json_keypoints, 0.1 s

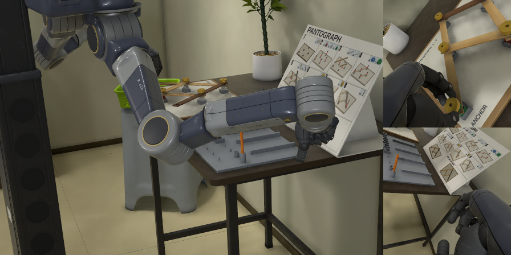R 359 -521 134, 6 30 -95, 70 67 26, 16, tips 18 25 107, 17 68 108, 6 43 74, -10 40 66, -22 39 60. L 439 523 66, 0 0 -100, -86 51 0, 16, tips 15 -31 124, 24 -63 125, 6 -61 125, -10 -43 56, -22 -42 51. Base. Camera -366 -1539 629, 40 86 -33, 90 -44 -6
{"right": {"points": [352.1, -557.5, 248.3, 346.9, -533.4, 129.5, 371.9, -509.5, 138.7], "thumb": [17.6, 25.0, 106.7], "index": [17.3, 68.3, 108.3], "middle": [5.7, 43.2, 74.3], "ring": [-9.8, 39.8, 65.6], "little": [-21.7, 38.6, 60.0]}, "left": {"points": [438.7, 522.6, 186.3, 423.3, 531.8, 66.3, 454.1, 513.4, 66.3], "thumb": [15.0, -31.2, 124.4], "index": [24.4, -63.3, 125.5], "middle": [5.9, -60.7, 124.7], "ring": [-10.0, -42.8, 55.5], "little": [-22.0, -42.2, 50.9]}, "base": [0.0, 0.0, 0.000]}

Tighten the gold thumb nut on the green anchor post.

{"right": {"points": [352.2, -557.7, 248.1, 346.8, -533.6, 129.3, 372.1, -509.5, 138.6], "thumb": [17.6, 24.9, 106.7], "index": [17.3, 68.3, 108.2], "middle": [5.7, 43.2, 74.4], "ring": [-9.9, 39.7, 64.9], "little": [-21.2, 39.3, 59.6]}, "left": {"points": [439.0, 522.2, 186.3, 423.4, 531.7, 66.3, 454.4, 512.9, 66.2], "thumb": [15.0, -30.2, 124.4], "index": [24.4, -65.4, 125.5], "middle": [5.9, -62.7, 124.8], "ring": [-10.1, -42.4, 56.0], "little": [-21.6, -42.2, 50.9]}}
